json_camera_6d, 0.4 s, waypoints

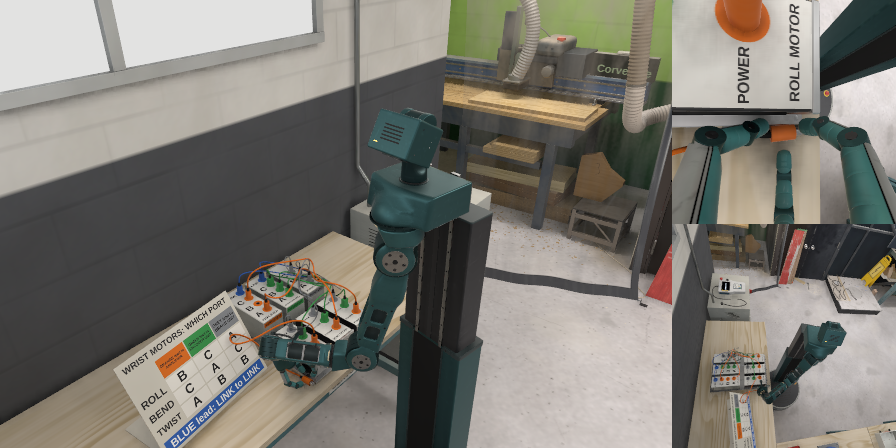R -101 486 1652, 48 69 53, 37 39 -84, 40, tips 0 -29 152, 24 14 153, -24 14 152. Base. Camera 1252, -2 -88 -48
{"arm": {"position": [-0.101, 0.486, 1.652], "rotation": [0.794, -0.604, 0.066, 0.368, 0.392, -0.843], "gripper": 0.040, "thumb": [0.000, -0.029, 0.152], "index": [0.024, 0.014, 0.153], "middle": [-0.024, 0.014, 0.152]}, "base": [0.000, 0.000, 0.000]}

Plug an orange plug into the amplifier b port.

{"arm": {"position": [-0.099, 0.489, 1.651], "rotation": [0.847, -0.527, 0.077, 0.362, 0.464, -0.808], "gripper": 0.039, "thumb": [0.000, -0.028, 0.153], "index": [0.023, 0.014, 0.153], "middle": [-0.023, 0.014, 0.152]}, "base": [0.000, 0.000, 0.000]}
